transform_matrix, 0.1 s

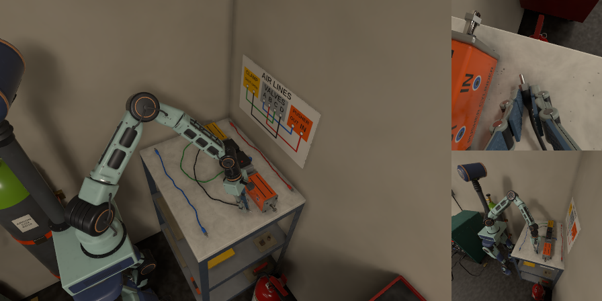R 567 -68 897, 17 -27 -95, -85 -53 0, 13. Base. Camera 132 -599 1947, 37 59 -72, 86 -51 2
matrix: 0.504 -0.846 0.173 0.567 -0.802 -0.532 -0.270 -0.068 0.320 -0.003 -0.947 0.897; gripper: 0.013
base: 0.000 0.000 0.000

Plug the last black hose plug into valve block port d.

matrix: 0.574 -0.797 0.187 0.556 -0.755 -0.604 -0.254 -0.052 0.316 0.005 -0.949 0.931; gripper: 0.000
